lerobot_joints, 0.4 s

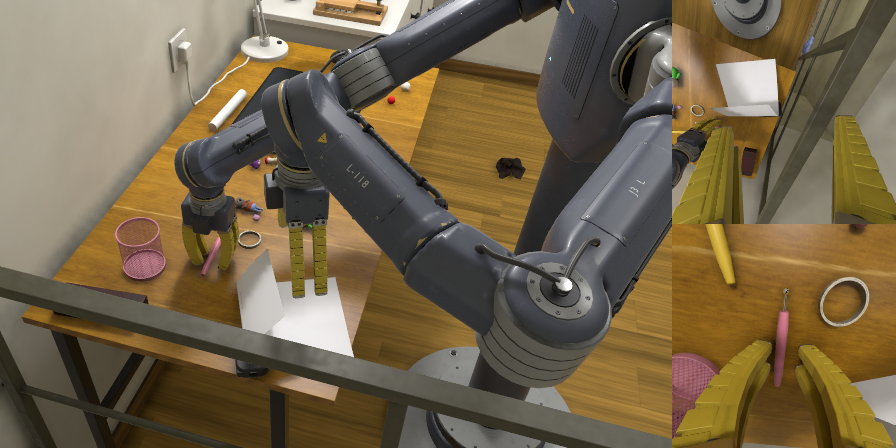R joints 59 -8 -58 31 74 -94 -14, 716 21 7, 1 3 -100, -97 25 0, 32. L joints 80 53 -75 110 129 -122 107, 546 308 305, 0 0 -100, -14 99 0, 110. Camera 564 940 953, -7 -73 -68, -100 5 5
{"right_j1.pos": 59.1, "right_j2.pos": -7.6, "right_j3.pos": -57.6, "right_j4.pos": 30.9, "right_j5.pos": 73.9, "right_j6.pos": -94.2, "right_j7.pos": -13.8, "right_grip.pos": 29, "left_j1.pos": 80.4, "left_j2.pos": 52.9, "left_j3.pos": -75.3, "left_j4.pos": 110.1, "left_j5.pos": 129.1, "left_j6.pos": -122.1, "left_j7.pos": 106.5, "left_grip.pos": 100}

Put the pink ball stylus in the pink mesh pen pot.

{"right_j1.pos": 59.6, "right_j2.pos": -9.6, "right_j3.pos": -58.3, "right_j4.pos": 27.8, "right_j5.pos": 73.1, "right_j6.pos": -94.1, "right_j7.pos": -13.9, "right_grip.pos": 27, "left_j1.pos": 80.4, "left_j2.pos": 53.0, "left_j3.pos": -75.3, "left_j4.pos": 110.0, "left_j5.pos": 129.1, "left_j6.pos": -122.1, "left_j7.pos": 106.4, "left_grip.pos": 100}
